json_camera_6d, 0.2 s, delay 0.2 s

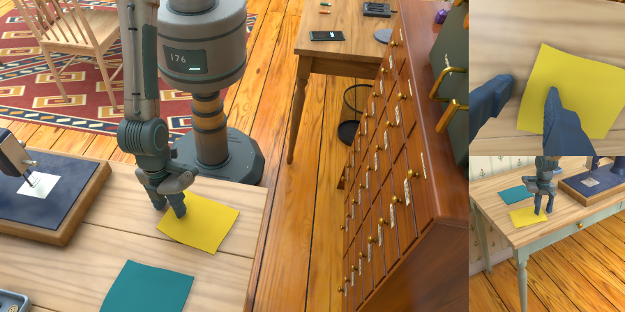R -136 133 816, 16 69 70, 88 22 -41, 46. Camera 1476, -2 -66 -76
{"arm": {"position": [-0.136, 0.133, 0.816], "rotation": [0.440, -0.687, 0.578, 0.884, 0.217, -0.414], "gripper": 0.046}}

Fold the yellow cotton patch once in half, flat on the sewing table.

{"arm": {"position": [-0.135, 0.136, 0.820], "rotation": [0.440, -0.688, 0.578, 0.884, 0.218, -0.413], "gripper": 0.030}}
